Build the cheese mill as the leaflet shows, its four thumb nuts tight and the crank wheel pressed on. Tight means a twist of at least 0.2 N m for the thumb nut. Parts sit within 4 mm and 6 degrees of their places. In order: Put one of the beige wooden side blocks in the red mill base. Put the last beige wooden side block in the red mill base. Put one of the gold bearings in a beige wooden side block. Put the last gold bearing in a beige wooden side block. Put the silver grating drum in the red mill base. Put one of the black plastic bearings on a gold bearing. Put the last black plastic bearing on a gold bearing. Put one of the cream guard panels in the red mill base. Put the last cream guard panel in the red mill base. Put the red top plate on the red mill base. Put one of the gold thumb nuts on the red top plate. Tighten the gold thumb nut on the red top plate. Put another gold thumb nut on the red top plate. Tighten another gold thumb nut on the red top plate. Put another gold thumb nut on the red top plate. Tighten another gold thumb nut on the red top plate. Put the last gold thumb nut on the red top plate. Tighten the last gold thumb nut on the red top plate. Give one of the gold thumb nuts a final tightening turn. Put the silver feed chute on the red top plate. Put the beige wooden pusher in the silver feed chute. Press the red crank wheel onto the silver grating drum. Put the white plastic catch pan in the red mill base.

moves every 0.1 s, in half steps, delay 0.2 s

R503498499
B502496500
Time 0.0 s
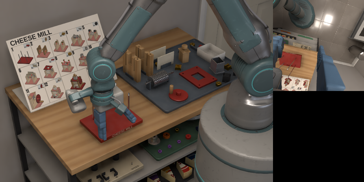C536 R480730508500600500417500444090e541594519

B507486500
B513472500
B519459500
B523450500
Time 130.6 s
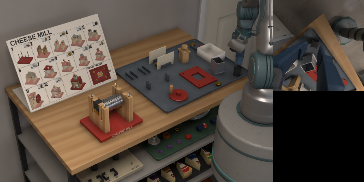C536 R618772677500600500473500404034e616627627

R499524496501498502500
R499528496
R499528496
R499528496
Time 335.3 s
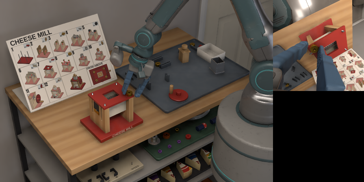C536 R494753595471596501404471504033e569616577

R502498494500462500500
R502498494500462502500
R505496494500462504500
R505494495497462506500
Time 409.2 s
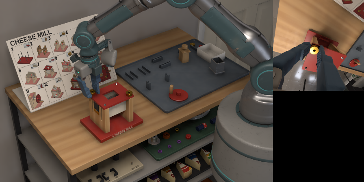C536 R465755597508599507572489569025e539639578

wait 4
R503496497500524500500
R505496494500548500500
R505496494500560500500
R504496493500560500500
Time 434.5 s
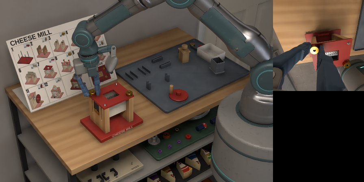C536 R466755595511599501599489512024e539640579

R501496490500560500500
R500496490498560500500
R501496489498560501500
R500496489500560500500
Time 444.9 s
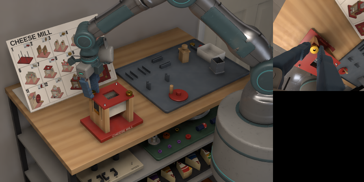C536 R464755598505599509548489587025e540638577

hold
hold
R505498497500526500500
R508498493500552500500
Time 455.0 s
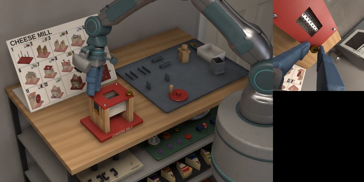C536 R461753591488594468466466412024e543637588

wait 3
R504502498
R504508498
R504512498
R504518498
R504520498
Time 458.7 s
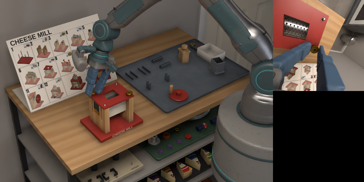C536 R460754593473594480425466443024e547633584

R504522500499514502500
R504522500498516499500
R504522500498516499500
R504522502497516501500
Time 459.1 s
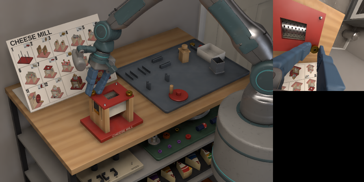C536 R460754593471594483420466451024e548632583

R504522502497516501500
R504522501497516501500
R504524501500516500500
R504524501500516500500
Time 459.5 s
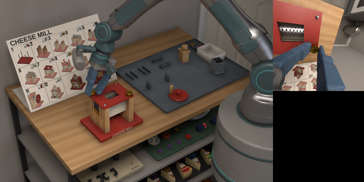C536 R459754593469594486415466459024e548631583

R504522501498514501500
R504522499498510501500
hold
R504524499498506500500
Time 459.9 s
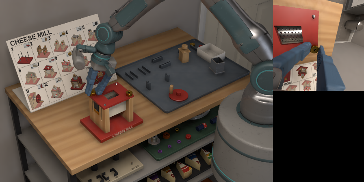C536 R459754594468594488412466467024e549631582

R504522499498508500500
hold
R504522499500508502500
R504522501500512502500
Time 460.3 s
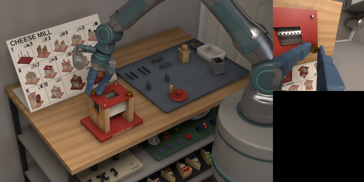C536 R459754594468594490411466470024e549630582

R504524501498514500500
R504524501498516500500
R504522501498514502500
hold
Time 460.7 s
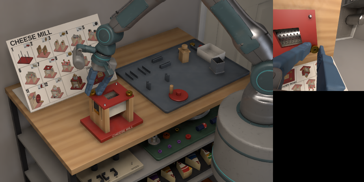C536 R459754594467594492409466476024e549630581

hold
hold
R504522498500506500500
R504522500500510500500
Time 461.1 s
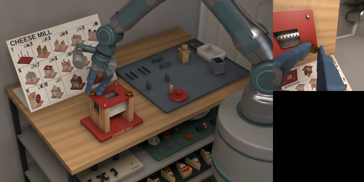C536 R459754594467594493408466480024e549630581

R504522500498512502500
R504522500498514502500
R504524500498514500500
R504522500498512500500
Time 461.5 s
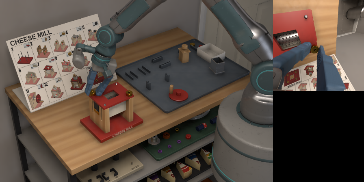C536 R459754594466594496407466487024e549630580

R504522500498510502500
R504522500500508502500
R504524500500508502500
hold
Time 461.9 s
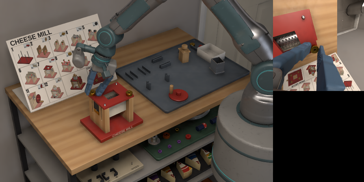C536 R459754595466594498406466492024e549629580

R504522500498506502500
R504524500498506500500
R504524500498510500500
R504522500500512502500
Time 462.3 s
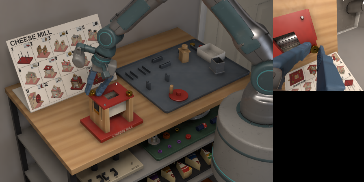C536 R459754595466594498406466495024e549629579

R504524500500510502500
R504524500498508502500
hold
R504524500498506500500
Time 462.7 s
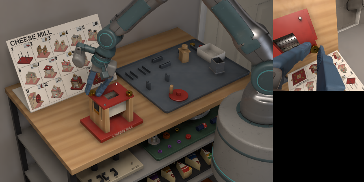C536 R459754595466594500406466500024e549629579

R504522500500506500500
R504524499500506502500
R504524499500506502500
R504524499498506502500
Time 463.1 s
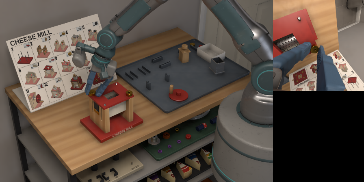C536 R459754595466594501406466502024e549629579

R504524499498506500500
R504524499500506500500
R504524499500508502500
hold
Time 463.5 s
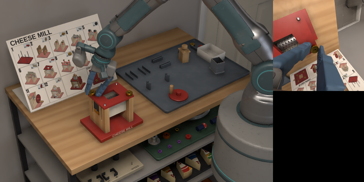C536 R459754595466594502406466504024e549629578

R504524499498510502500
R502498500500500500500
hold
hold
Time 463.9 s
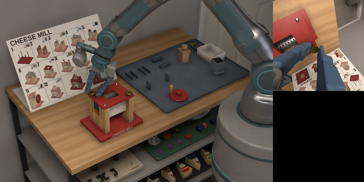C536 R459754595467594503406466507024e550629578

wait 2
R502498500
R502496500500500502514
R502496500500500502503
R502496500500500500506
R502492500
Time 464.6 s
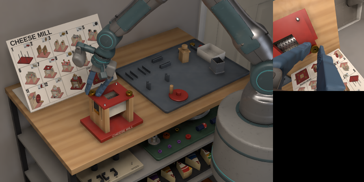C536 R459754595466594502406466505024e550629578

R502490500500500500506
R502468500
R504458499
R504466499
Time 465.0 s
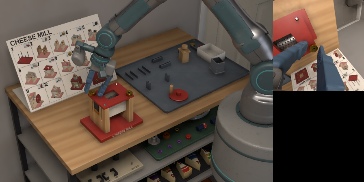C536 R459752595467594502406467505034e551628578

hold
hold
hold
R515496518500504500500
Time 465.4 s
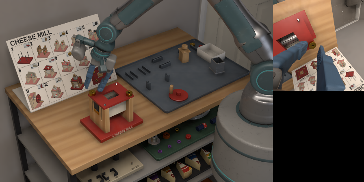C536 R459747595466594502406466505034e553626577

R531494537500506498500
R548494560499510494500
R560496576498512492500
R565496584498512492500
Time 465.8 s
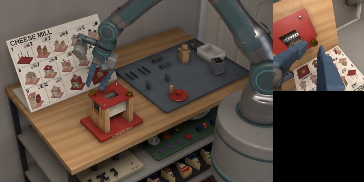C536 R463746600468595503406467508034e556625580

R569496584498514492500
R569496584500514492500
R567498583500514492500
R567498584500514492500
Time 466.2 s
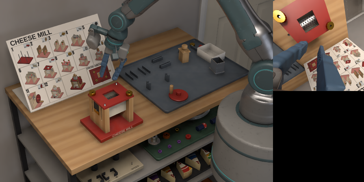C536 R476746618473596504406473518034e561623587

R567498585499514492500
R567498585499514492500
R563498585500516494500
R563500585500518496500
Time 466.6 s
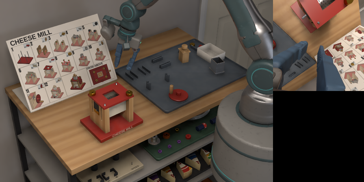C536 R489746635479598505406478527034e566622594

R565504583500518496500
R569506583498518496500
R568506583498518496500
R566506582498520496500
